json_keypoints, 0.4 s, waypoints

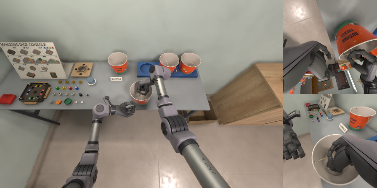R 578 -2 920, -55 20 -81, 61 76 -23, 0, tips 15 41 109, 21 50 110, 5 45 63, -12 43 56, -28 40 51. L 490 37 951, 32 -92 23, 13 28 95, 5, tips 16 -32 108, 22 -60 110, 5 -44 74, -11 -40 66, -27 -37 60. Base. Head 0 62. Camera 224 0 1596, 47 0 -88, 0 -100 0
{"right": {"points": [644.4, -25.8, 1017.5, 572.1, -9.3, 922.7, 584.3, 5.8, 918.0], "thumb": [15.0, 40.9, 108.8], "index": [21.1, 49.6, 109.7], "middle": [5.0, 44.7, 62.7], "ring": [-11.8, 42.7, 55.7], "little": [-27.7, 39.9, 51.2]}, "left": {"points": [452.2, 148.0, 924.0, 491.8, 40.9, 963.1, 488.6, 34.0, 939.5], "thumb": [15.6, -32.1, 108.1], "index": [22.1, -60.4, 109.7], "middle": [5.0, -43.5, 74.4], "ring": [-11.3, -39.6, 65.7], "little": [-26.9, -37.1, 59.7]}, "base": [0.0, 0.0, 0.000], "head": [0.001, 1.083]}

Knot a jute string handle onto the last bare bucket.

{"right": {"points": [635.6, -24.7, 1015.6, 563.2, -8.3, 920.8, 575.4, 6.8, 916.2], "thumb": [16.5, 48.6, 104.8], "index": [20.1, 42.4, 104.8], "middle": [5.0, 44.7, 62.6], "ring": [-11.6, 42.4, 55.9], "little": [-27.5, 40.0, 51.1]}, "left": {"points": [452.6, 148.0, 924.2, 492.2, 41.0, 963.3, 488.9, 34.0, 939.6], "thumb": [15.5, -31.5, 107.6], "index": [22.0, -60.5, 109.8], "middle": [5.0, -43.5, 74.5], "ring": [-11.3, -39.3, 65.9], "little": [-27.1, -37.0, 59.7]}}
